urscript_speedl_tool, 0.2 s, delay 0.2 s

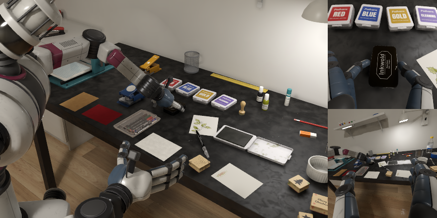R -27 522 638, 41 7 91, 90 10 -42, 126, tips 0 -75 145, 23 74 147, 0 74 147, -23 74 147. L 44 774 1298, 44 70 56, 76 4 -65, 65, tips 0 46 145, 23 -103 129, 0 -37 146, -23 -103 129. Camera 795, 0 52 85, 100 0 0

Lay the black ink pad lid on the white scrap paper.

speedl(in_tool([0.000, 0.000, 0.000, 0.00, 0.00, 0.00]), a=5) # right
rq_move(0) # right
set_thumb([0.000, 0.000, 0.000]) # right
set_index([0.000, 0.000, 0.000]) # right
set_middle([0.000, 0.000, 0.000]) # right
set_ring([0.000, 0.000, 0.000]) # right
speedl(in_tool([0.000, 0.000, 0.000, 0.00, 0.00, 0.00]), a=5) # left
rq_move(159) # left
set_thumb([0.000, -0.032, 0.000]) # left
set_index([0.000, 0.022, 0.016]) # left
set_middle([0.000, 0.060, -0.009]) # left
set_ring([0.000, 0.029, 0.026]) # left
